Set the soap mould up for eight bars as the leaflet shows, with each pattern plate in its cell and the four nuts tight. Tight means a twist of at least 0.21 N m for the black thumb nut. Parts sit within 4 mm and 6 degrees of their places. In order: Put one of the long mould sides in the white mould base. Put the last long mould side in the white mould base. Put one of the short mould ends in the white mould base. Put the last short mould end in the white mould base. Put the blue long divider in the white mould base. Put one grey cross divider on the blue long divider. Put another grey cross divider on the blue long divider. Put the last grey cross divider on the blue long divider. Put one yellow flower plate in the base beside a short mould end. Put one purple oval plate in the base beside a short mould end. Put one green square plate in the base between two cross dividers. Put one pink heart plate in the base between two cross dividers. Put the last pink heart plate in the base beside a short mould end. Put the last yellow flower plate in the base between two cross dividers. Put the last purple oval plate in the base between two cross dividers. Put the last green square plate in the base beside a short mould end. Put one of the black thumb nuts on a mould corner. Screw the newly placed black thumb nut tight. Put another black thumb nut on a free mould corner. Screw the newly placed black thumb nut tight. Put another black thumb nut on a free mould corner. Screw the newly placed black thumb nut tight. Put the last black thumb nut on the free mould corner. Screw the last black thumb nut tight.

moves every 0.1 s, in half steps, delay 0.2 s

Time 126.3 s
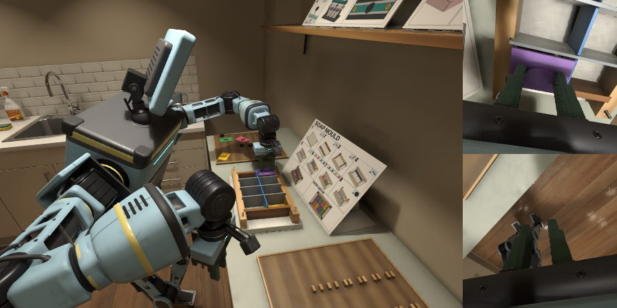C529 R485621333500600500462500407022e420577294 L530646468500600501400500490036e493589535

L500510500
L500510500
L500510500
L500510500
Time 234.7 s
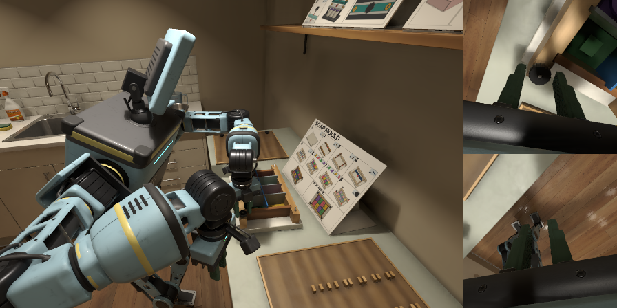C529 R485621333500600500462500407022e420577294 L503648406501600501581499559036e501594482

L500500500500382500500e500494496
L500500500500382500500
L500500500500384500500
L500500500500384500500e500494496
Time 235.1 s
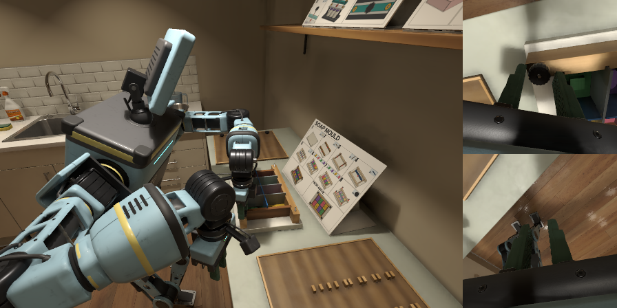C529 R485621333500600500462500407022e420577294 L503648406501600501505499600036e501593482

L500500500500384500500
L500500500500382500500
L500500500500382500500e499494503
L500500500500382500500
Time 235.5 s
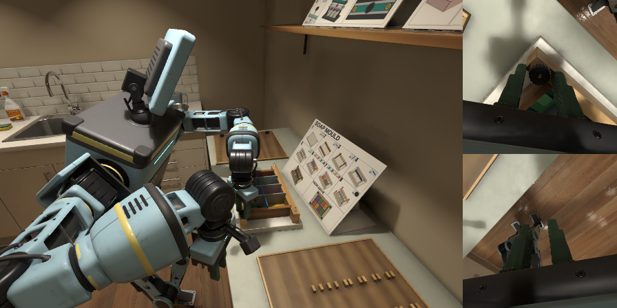C529 R485621333500600500462500407022e420577294 L503648406501600501426500567036e501592482

L500500500500382500500
L498502501501384502500e500494500
L500500500500384500500
L499498498500382500500
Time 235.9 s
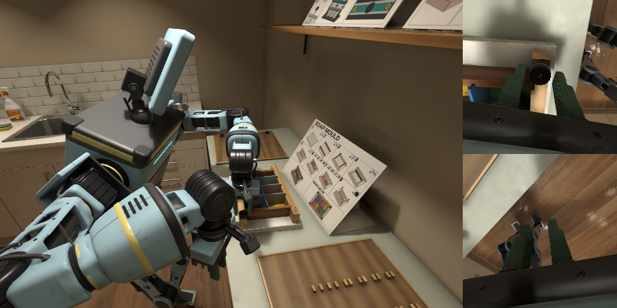C529 R485621333500600500462500407022e420577294 L503649406501600501403501474036e501591482

L500498500500382500500e499492503
L500500500500382500500
L500500500500384500500
L500502500500384500500e499492503
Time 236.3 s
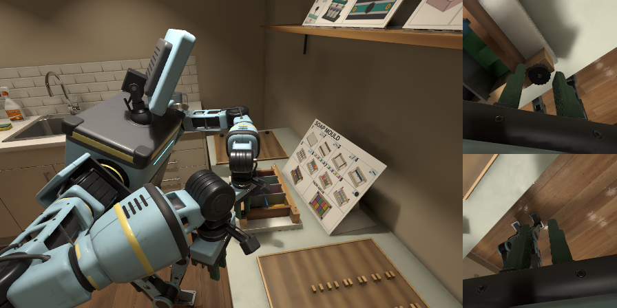C529 R485621333500600500462500407022e420577294 L503648406501600501450501413036e500590482

L500500500500382500500
L500500500500382500500
L500500500499384498500e499490498
L500500500499384498500
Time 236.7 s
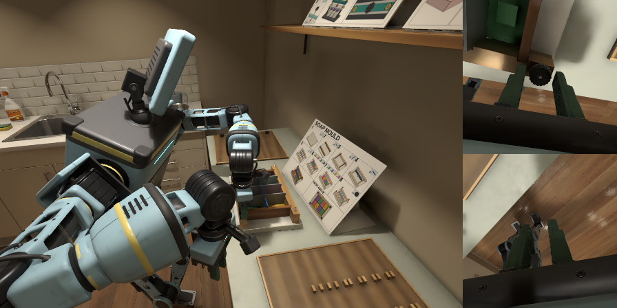C529 R485621333500600500462500407022e420577294 L503648406501600501546501411036e500589482

L500500500500388500500e498488501
L500500500500428500500
L500498500500474500500
hold
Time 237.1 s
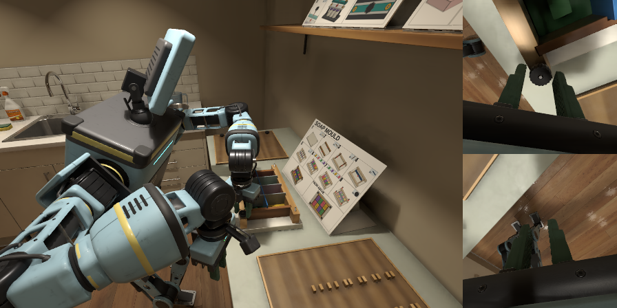C529 R485621333500600500462500407022e420577294 L503648406502600501594499467036e500586482

hold
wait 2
L500502500
hold
L500502500
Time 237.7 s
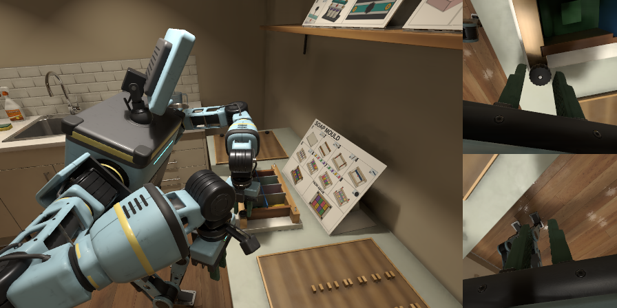C529 R485621333500600500462500407022e420577294 L503648406501600501595499468036e500586482

hold
hold
L500500500500546500464
L499500498500594500500
L502500499500610500500e501508502
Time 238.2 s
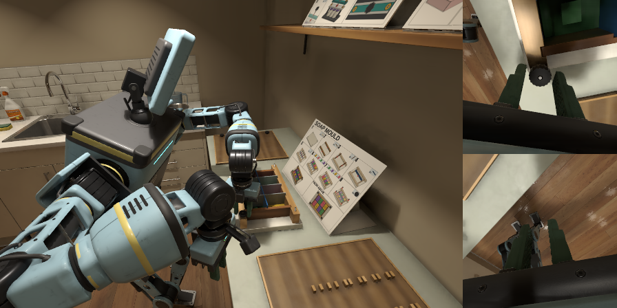C529 R485621333500600500462500407022e420577294 L503649406501600501590499456030e500587482

L499500498501610502500
L500500500501610502500e500504500
L500500500500612500500
L500500500500612500500
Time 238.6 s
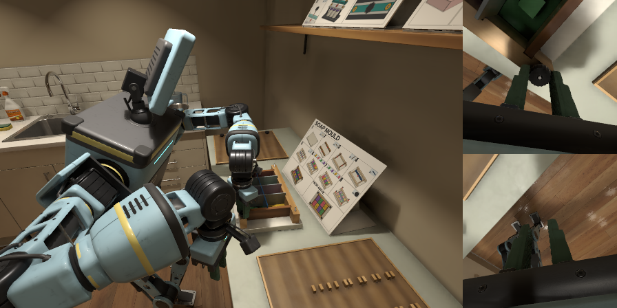C529 R485621333500600500462500407022e420577294 L503649406501600501527501404027e500589482

L500500500500610500500e501504497
L500500500500610500500
L500500500500612500500
L500500500500612500500
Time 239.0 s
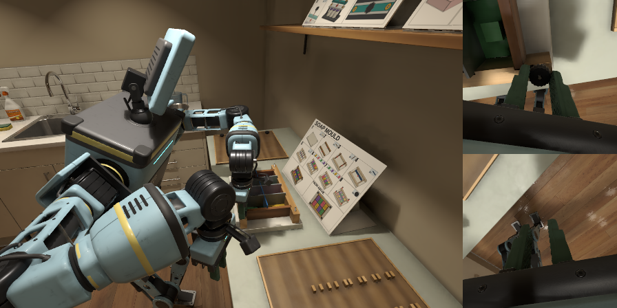C529 R485621333500600500462500407022e420577294 L503649406501600501455501411027e500590482

L500500500500608500500e500502500
L500500500502586499500
L500500500502564499500
L500500500500556500500
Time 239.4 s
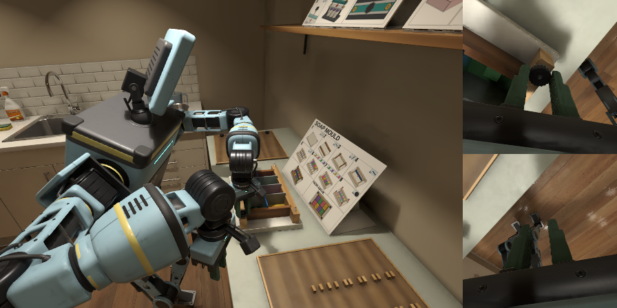C529 R485621333500600500462500407022e420577294 L503649406501600501403501477027e501591482

L500500500500552500500
L500500500500538500500
L500500500500500500500
hold
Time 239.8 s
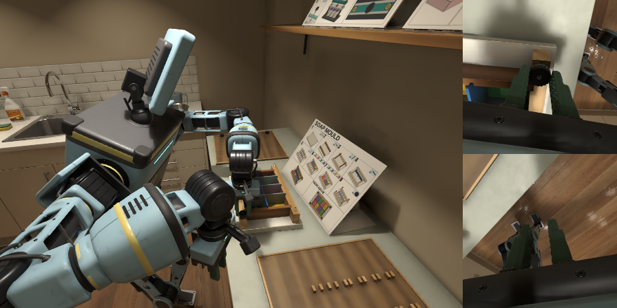C529 R485621333500600500462500407022e420577294 L503649406501600501401501511027e501592482

hold
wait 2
L500500500500502500500
L500500500500522500500
L500500500500540500500
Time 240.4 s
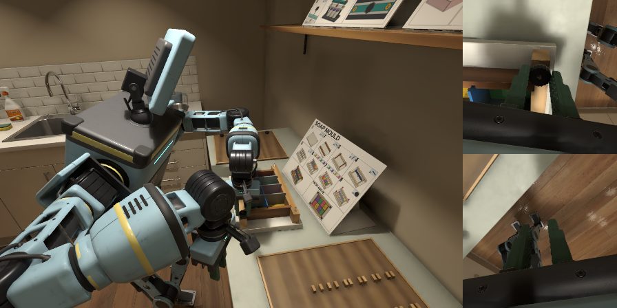C529 R485621333500600500462500407022e420577294 L503649406501600501400501508027e501592482

L500500500500532500500
hold
hold
L500500500500502500514
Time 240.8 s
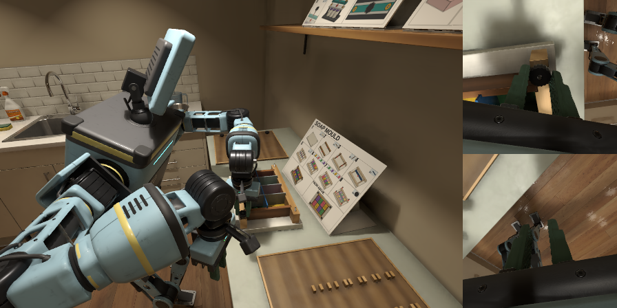C529 R485621333500600500462500407022e420577294 L503649406501600501404501527027e501593482

L500500500500502500513
hold
hold
hold
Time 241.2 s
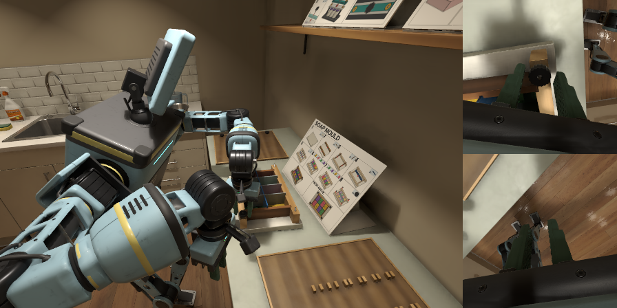C529 R485621333500600500462500407022e420577294 L503649406501600501404501528041e501593482

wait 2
L500498500
L500492500
L501472502
L501454509
L505456546500498500500e504470549
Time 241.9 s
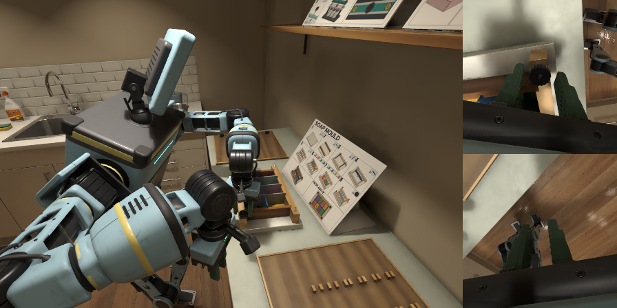C529 R485621333500600500462500407022e420577294 L503647406501600501404501528040e501592482

L510470588e508478585
L513486612500498500500e505492610
L514498621500498500500e497502617
L514504621500498500500e487504621
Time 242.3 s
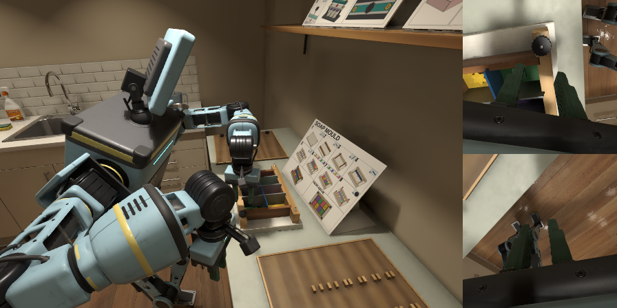C529 R485621333500600500462500407022e420577294 L504639419501600501404501527040e502587499

L514506621501496502500e478504617
L513504624
L513504624501498502500
L514504621500498500500
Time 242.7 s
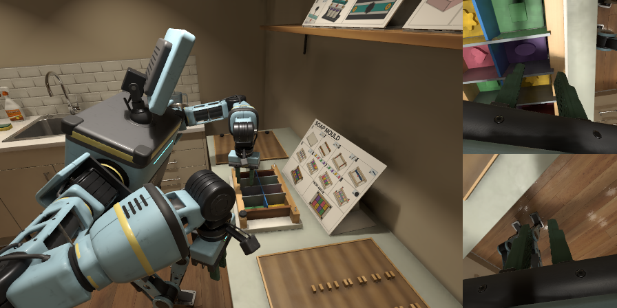C529 R485621333500600500462500407022e420577294 L507640446501600501403501525040e497588525

L514504621500498500500
L514504621503496501500e436506598
L514502621e431500587
L513502619500498500500
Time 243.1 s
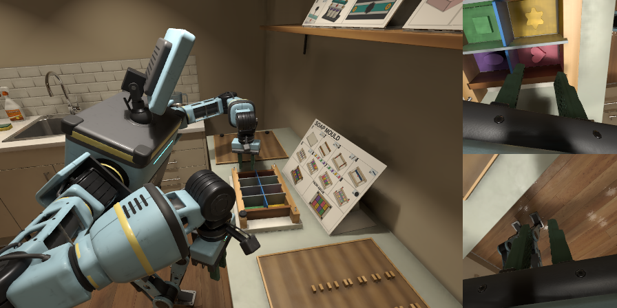C529 R485621333500600500462500407022e420577294 L509641473501600500403501523040e484591549

L514502621500498500500
L514504621
L515504620502496499500
L515504620
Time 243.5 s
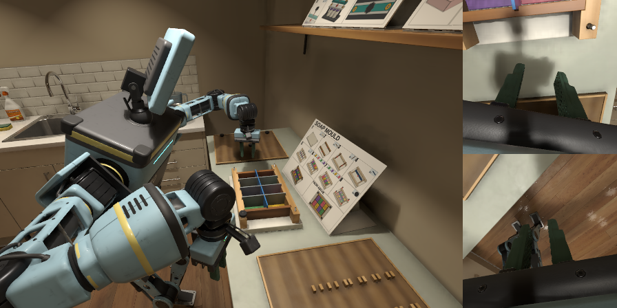C529 R485621333500600500462500407022e420577294 L512641500500600500402500522040e467593565

L514502621500496500500
L514502621
L515504623503498501500
L515510620503498501500
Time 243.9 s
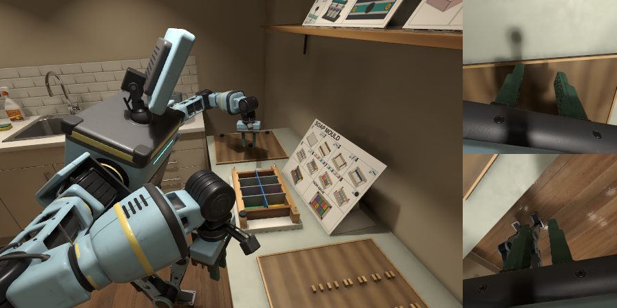C529 R485621333500600500462500407022e420577294 L514642527500600499402500519040e452595574

L513518616
L512536608500498500500
L512550596
L509550572502498499500
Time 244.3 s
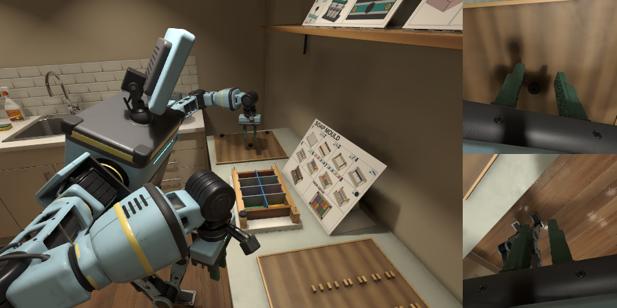C529 R485621333500600500462500407022e420577294 L517646556499600499402499518040e444596577

L506538543
L503520520
hold
hold
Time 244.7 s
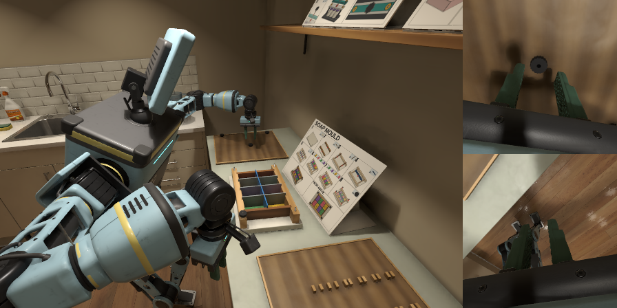C529 R485621333500600500462500407022e420577294 L518655567499600500401499517040e442597577

hold
hold
hold
L500516500
L500532500500498500500
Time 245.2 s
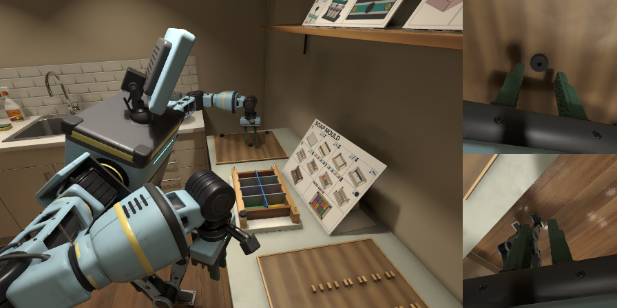C529 R485621333500600500462500407022e420577294 L518655567500600500401500517040e442597577

L500538500
L500534500
L500528500
L500524500
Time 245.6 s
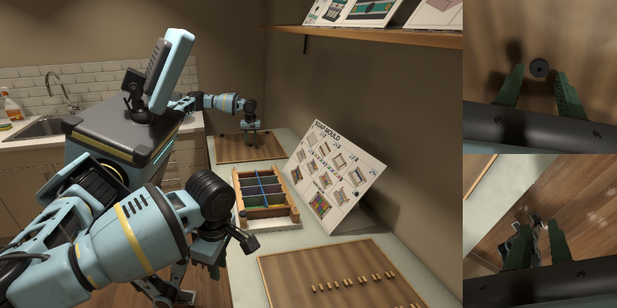C529 R485621333500600500462500407022e420577294 L518661567500600500401500516040e443598577

hold
L500504500
hold
hold
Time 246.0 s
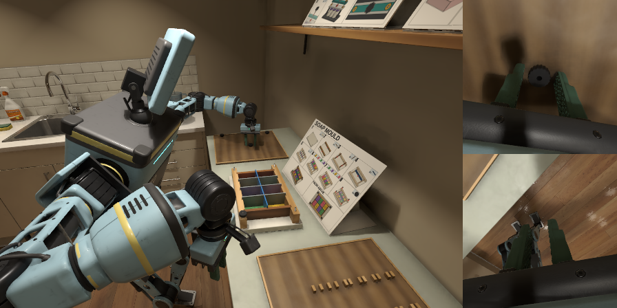C529 R485621333500600500462500407022e420577294 L518665567500600500401500516040e443598577

L500500500500500500460
hold
hold
hold
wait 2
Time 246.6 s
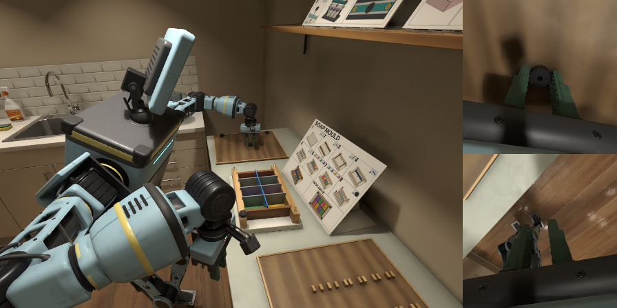C529 R485621333500600500462500407022e420577294 L518665567500600500401500516026e443598577

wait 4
L500494500
L501480497
L503462486500494500500
L505442471500488500500
L508426453500478500500
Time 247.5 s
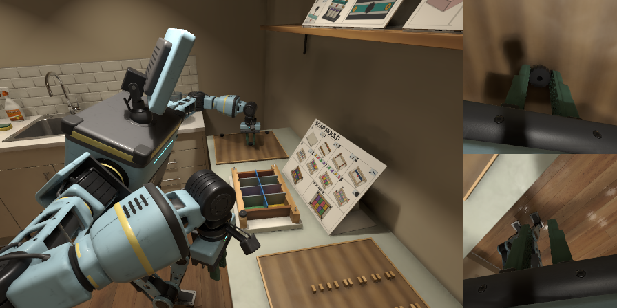C529 R485621333500600500462500407022e420577294 L519661566500600500401500514026e443598577

L513418433500464500500
L517428414500450500500
L519448397498438501500
L519470390498428501500e563492473
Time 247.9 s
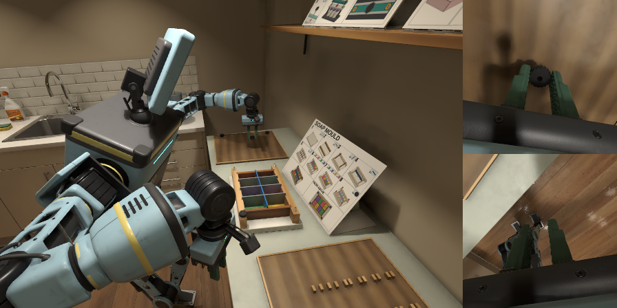C529 R485621333500600500462500407022e420577294 L522644552501600501401501488026e449596575

L519486387498422501500
L521494386498420501500
L521500386498420501500
L519502387500420500500
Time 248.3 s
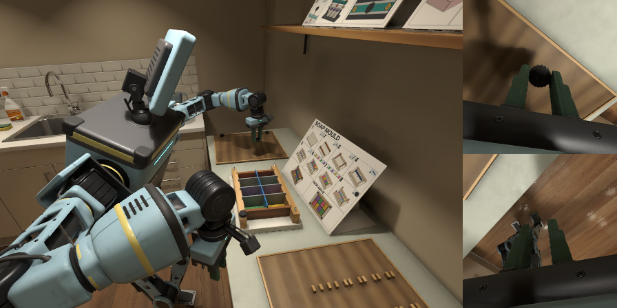C529 R485621333500600500462500407022e420577294 L526640527500600500423500436026e463596568

L520500384500416500500
L522500383500416500500e567494437
L522500383497416499500
L522498380499414498500
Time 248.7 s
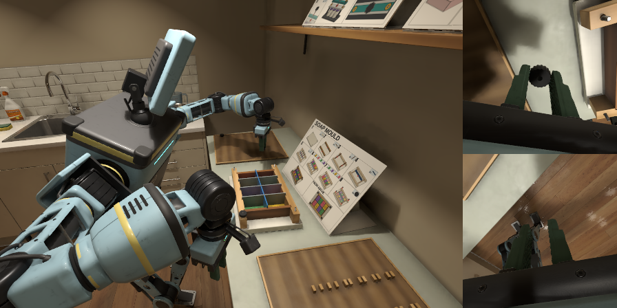C529 R485620333500600500462500407022e420577294 L532640498500600501483501402026e478595556

L521502381500414500500
L521498381500416500500
L521500381499416498500e548492407
L522500383499416498500e542490401
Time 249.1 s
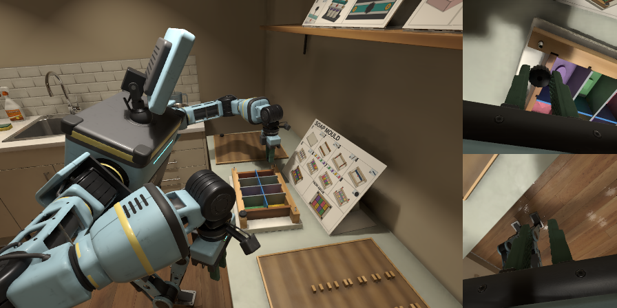C529 R485621333500600500462500407022e420577294 L537640472499600501546501411026e492595536

L524498382499416498500e535492396
L524498382499416498500e529494388
L522498380500416500500e518494385
L521500381500416500500
